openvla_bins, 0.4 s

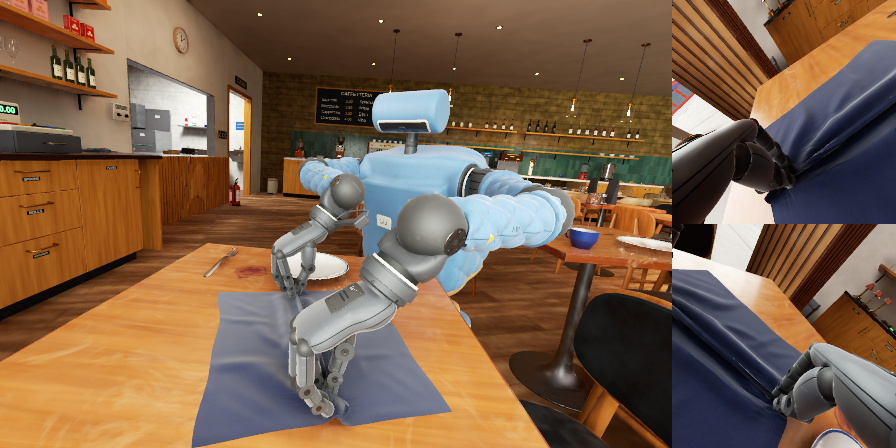R -86 127 610, -8 97 21, -94 0 -35, 0, tips 16 37 124, 24 49 124, 6 48 125, -13 48 121. L -16 188 362, -6 97 22, 96 0 26, 0, tips 15 -37 125, 24 -49 124, 6 -49 125, -13 -48 121. Camera 279, 7 -97 -21

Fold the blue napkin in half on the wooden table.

125 81 112 125 121 132 0 128 128 128 128 128 128 128 128 128 128 128 128 130 81 114 124 123 135 0 128 128 128 128 128 128 128 128 128 128 128 128
